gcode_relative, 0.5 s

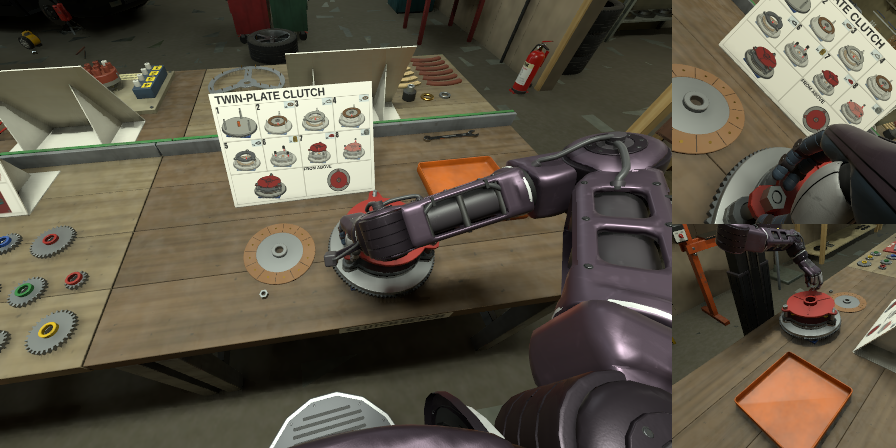R 415 -118 979, 0 1 -100, 100 4 0, 29, tips 13 18 105, 20 60 105, 5 60 106, -8 34 56, -18 33 50. Base. Head -13 52. Camera 124 -20 1452, 60 -14 -79, -23 -97 0

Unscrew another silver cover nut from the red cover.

G91 G1 X-0.4 Y-0.9 Z0.3 A-0.1 B-0.2 C-18.5 S29.3
